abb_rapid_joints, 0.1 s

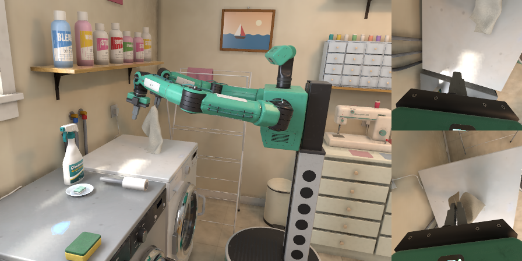R joints 91 13 -70 56 -110 96 130, 798 -101 246, 25 0 -97, -97 0 -25, 4. L joints 101 26 -91 61 89 -87 -55, 798 211 247, 24 0 -97, -97 0 -24, 0. Torso joints 618. Camera 148 1584 603, 22 -94 -27, -97 -24 4
T_ROB_R: MoveAbsJ [91.4,13.3,-70.2,56.4,-110.0,96.5,130.0], vmax, fine, tool0;
T_ROB_R: g_MoveTo 4.3;
T_ROB_L: MoveAbsJ [101.1,25.9,-91.1,61.1,88.6,-86.5,-54.8], vmax, fine, tool0;
T_ROB_L: g_MoveTo 0.0;
Set_torso [617.8];

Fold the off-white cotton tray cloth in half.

T_ROB_R: MoveAbsJ [92.1,13.6,-70.3,58.1,-109.8,97.0,128.1], vmax, fine, tool0;
T_ROB_R: g_MoveTo 6.3;
T_ROB_L: MoveAbsJ [100.3,27.1,-90.0,62.1,89.9,-86.2,-55.2], vmax, fine, tool0;
T_ROB_L: g_MoveTo 15.0;
